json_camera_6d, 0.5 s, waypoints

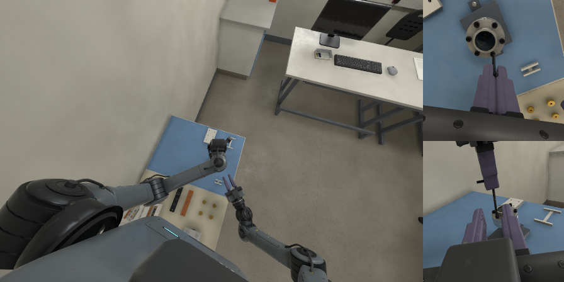R 88 209 808, -41 -86 30, 91 -38 14, 24. L 31 94 841, 0 33 94, 56 78 -28, 4. Base. Camera 1013, 0 -33 -94
{"right": {"position": [0.088, 0.209, 0.808], "rotation": [0.002, -0.330, -0.944, 0.914, -0.382, 0.135], "gripper": 0.024}, "left": {"position": [0.031, 0.094, 0.841], "rotation": [0.826, -0.533, 0.185, 0.564, 0.777, -0.278], "gripper": 0.004}, "base": [0.000, 0.000, 0.000]}

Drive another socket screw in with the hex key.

{"right": {"position": [0.088, 0.210, 0.808], "rotation": [0.001, -0.331, -0.944, 0.914, -0.382, 0.135], "gripper": 0.024}, "left": {"position": [0.031, 0.087, 0.818], "rotation": [0.828, -0.530, 0.183, 0.560, 0.781, -0.276], "gripper": 0.000}, "base": [0.000, 0.000, 0.000]}
